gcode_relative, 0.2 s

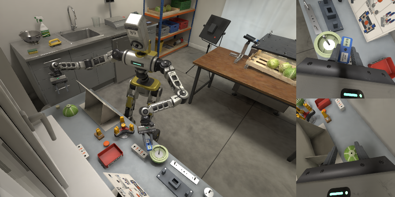R 504 -455 226, 39 57 -73, 78 -62 -6, 54. L 588 331 150, 51 41 -75, 63 -78 0, 32. Base. Camera 1145 547 1041, -70 -29 -65, -42 91 4

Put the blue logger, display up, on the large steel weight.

T1 G91 G1 X0.5 Y-2.0 Z-44.4 A-1.9 B-0.8 C0.6 S54.0
T2 G91 G1 X-34.5 Y14.1 Z21.4 A0.0 B-0.4 C1.6 S0.0
